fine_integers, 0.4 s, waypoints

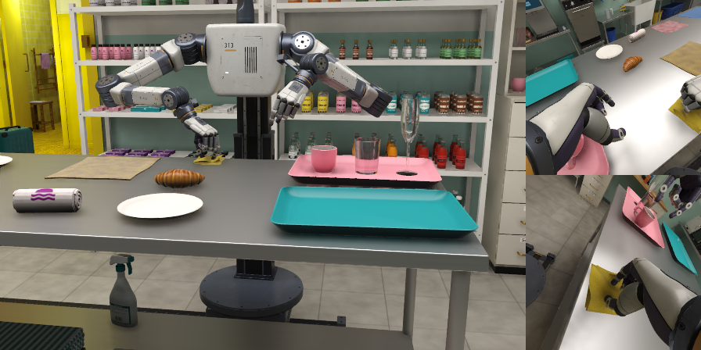R 412 -66 919, 1 0 -100, 19 98 0, 11, tips 15 30 123, 14 69 125, 7 43 73, -10 40 65, -21 40 58. L 470 176 1052, -7 -41 -91, -98 18 0, 32, tips 15 -14 124, 15 -79 125, 7 -44 74, -10 -40 66, -21 -39 60. Base. Camera 2134 417 1288, -96 -16 -24, -17 99 -1
41198,-6588,91854,2968,31215,-35,1142,1488,2985,12300,1441,6939,12537,673,4315,7269,-959,3999,6455,-2085,3964,5809,46971,17571,105219,17870,-21358,3970,3224,1502,-1434,12443,1543,-7927,12503,664,-4390,7362,-969,-3999,6571,-2150,-3926,5961,0,0,0

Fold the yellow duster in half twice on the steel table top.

39856,-8043,91453,-1572,31317,-159,1477,1533,2681,12407,1531,6825,12476,666,4334,7233,-966,4038,6391,-2057,3967,5820,47046,17527,105206,17868,-21329,3927,3257,1515,-1408,12444,1545,-7945,12505,664,-4391,7373,-973,-3990,6566,-2153,-3941,5936,-1,-20,0
